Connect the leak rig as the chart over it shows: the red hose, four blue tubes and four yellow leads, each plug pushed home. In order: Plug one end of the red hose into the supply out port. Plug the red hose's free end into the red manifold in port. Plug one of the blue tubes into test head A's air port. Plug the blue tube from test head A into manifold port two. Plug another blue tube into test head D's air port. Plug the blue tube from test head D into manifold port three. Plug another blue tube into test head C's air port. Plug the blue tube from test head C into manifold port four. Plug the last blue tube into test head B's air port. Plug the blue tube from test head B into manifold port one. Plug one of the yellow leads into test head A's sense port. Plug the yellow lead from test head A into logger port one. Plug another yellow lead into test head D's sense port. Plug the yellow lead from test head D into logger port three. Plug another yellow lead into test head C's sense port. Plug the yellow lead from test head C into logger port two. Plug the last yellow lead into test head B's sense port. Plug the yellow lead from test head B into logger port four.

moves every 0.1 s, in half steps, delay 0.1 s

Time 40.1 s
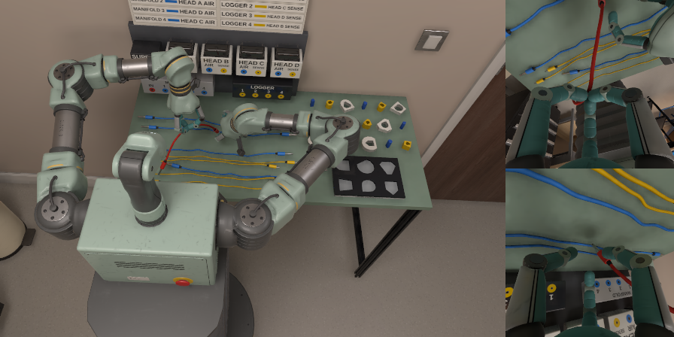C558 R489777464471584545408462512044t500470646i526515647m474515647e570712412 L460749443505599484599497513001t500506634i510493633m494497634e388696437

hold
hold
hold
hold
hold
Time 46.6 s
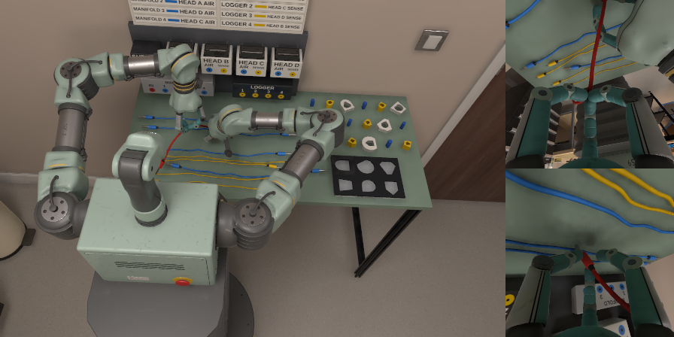C558 R479781465471585544408462513024t500479646i517510647m484510647e561715419 L460749443499597477599504513001t500506634i510493633m494497634e392695437

Rt500504501i495497500m505497500
Rt500505500i495497499m505497499
Rt500499500i495497500m501499499
Rt500501499i499499500m502498499
Rt500508497i493496496m510494495
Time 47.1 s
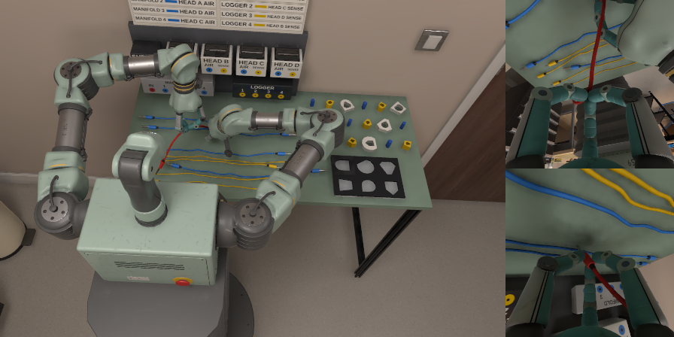C558 R479781465471585544408462513014t500482647i511506647m487507647e561715419 L460749442499597477599504513001t500506634i510493633m494497634e392695437

Rt500515494i487493491m517490491
Rt500517492i482490488m521488487
Rt500511495i488494493m514491492
hold
hold
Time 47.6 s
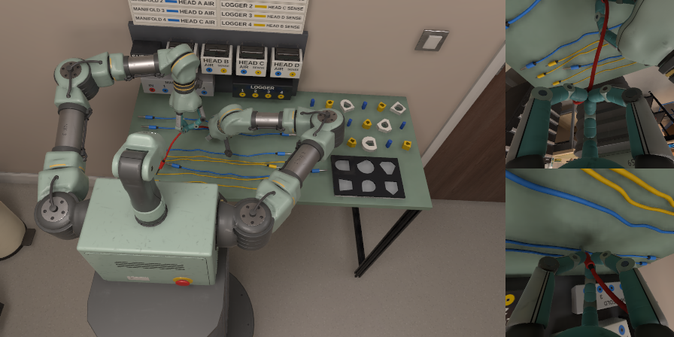C558 R479781465471585544408462513009t500485647i510505646m490507647e561715419 L460749443499597477599504513001t500506634i510493633m494497634e392695437

hold
hold
hold
hold
hold
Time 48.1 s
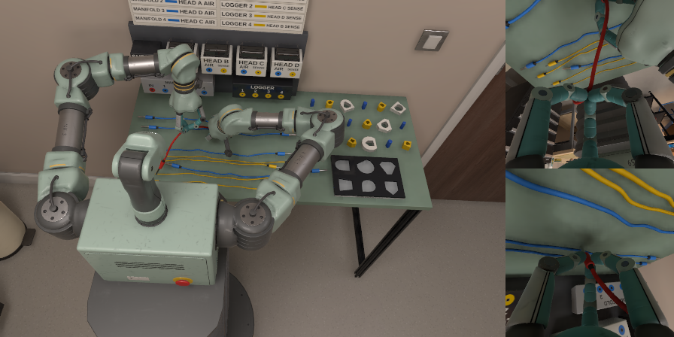C558 R479781465471585544408462513009t500485647i510505646m490507647e561715419 L460749443499597477599504513001t500506634i510493633m494497634e392695437

hold
Rm513490492
hold
hold
hold
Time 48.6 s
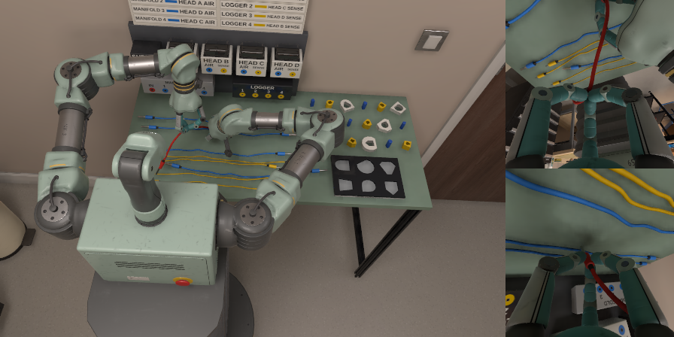C558 R479781465471585544408462513009t500485647i509505646m490507647e561715419 L460749443499597477599504513001t500506634i510493633m494497634e392695437

hold
hold
hold
hold
Ri488495493m512489491
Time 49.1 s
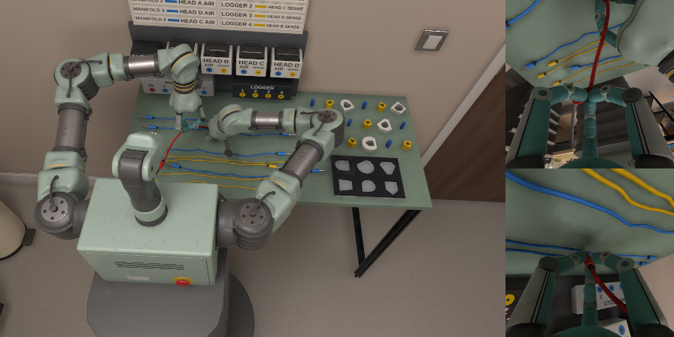C558 R479781465471585544408462513009t500485647i509505646m490507647e561715419 L460749443499597477599504513001t500506634i510493633m494497634e392695437

hold
R496494498502500500500 L496496498
R484476498511496493500 L480492500504502496500
R470458499524492483500 L464488504505504489500
R458446501532488476500 L450486507508506485500
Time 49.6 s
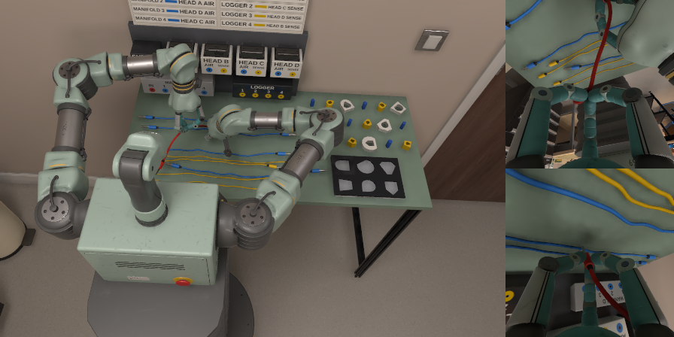C558 R478779465472584547407464510009t500485647i509505645m489506646e560715419 L459748443500598478599503513001t500506634i510493633m493497634e391694437

R452444501536488476500 L447486508508506483500
R448440502536488476500t500512494i490496495 L443486508508506485500
R446438502536488476500 L438486507508506485500
R436432507538488476500e411452536 L428486508508506485500e415516475
R426432508538488476500 L418486507508508485500
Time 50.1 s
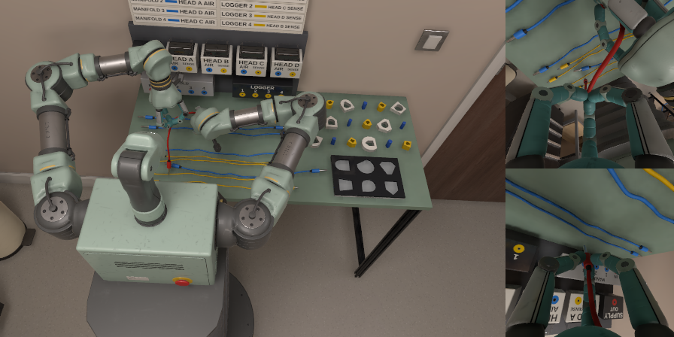C558 R467766466481573565402481494009t500485647i508505645m489506647e548707427 L447746445511598484599491508000t500506633i510493633m494496634e375695434

R416432507536486476500t500511495i490493494m515492492 L411486510508506485500
R410432508536486476500t500513493i488492492m517491490 L405484512508506485500
R410436508536488476500t500514493i486492491m518490489 L405486514508506485500
R414444509538488476500t500513493i488493492m516491490 L407488516508506485500
R421454513538488476500t500511495i489494494m514492492 L414488521508506485500
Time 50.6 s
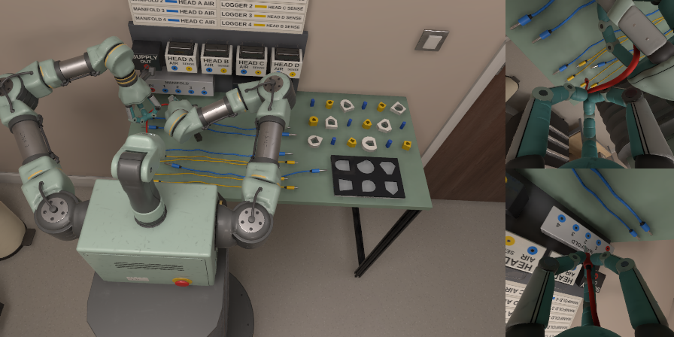C558 R449752469486556581402502481008t500485647i508505645m490506646e525697433 L427743448521597490598479502000t500506633i510493634m494496634e353698425

R427462516536488476500 L420488525508506485500
R432470521536488476500 L427488528509506487500
R436476525536488476500 L431488532509506487500
R440482527536486476500 L433486533508506485500
R443486528536488476500t500512494i488493493m515491491e439510498 L433486535508506485500
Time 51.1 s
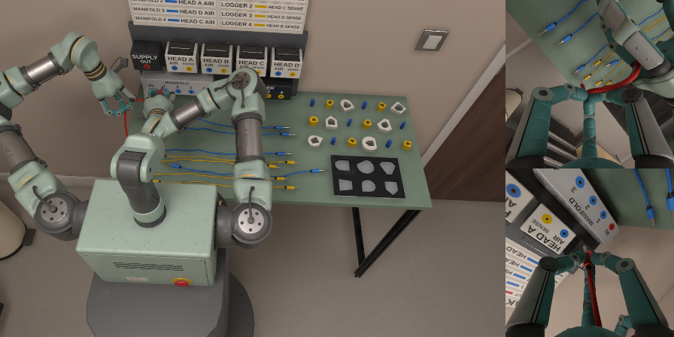C558 R434745474486537592406523476009t500485647i508505645m490506646e505694434 L411741454531595494595469496000t500506633i510493634m494496634e339701415

R449492534532488478500e443510496 L440488541507506487500
R452496541530490481500t500514493i487492492m517490490 L447488546507506489500
R461506550525490485500t500515492i485491490m519489488 L460490555505504491500
R472512555519492488500t500516491i484491489m519489487 L470490558505502493500
R484510540 L484492542504502496500
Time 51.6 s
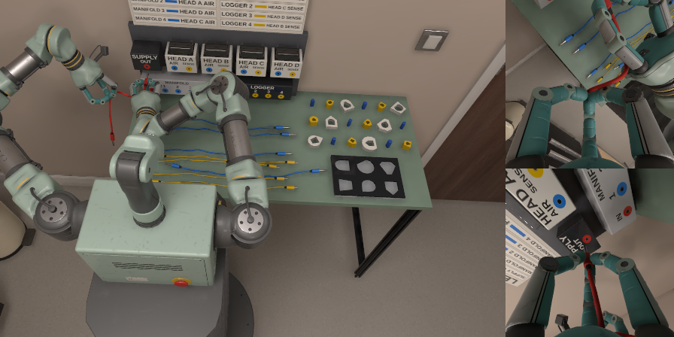C558 R421744484482516597414545477008t500485647i508504645m490506646e493697433 L397739465541591498591459490000t500506633i510493634m494496634e334702410

R496502521506498497500t500516492
hold
R502496496t500511495i489494494m514491492
hold
hold
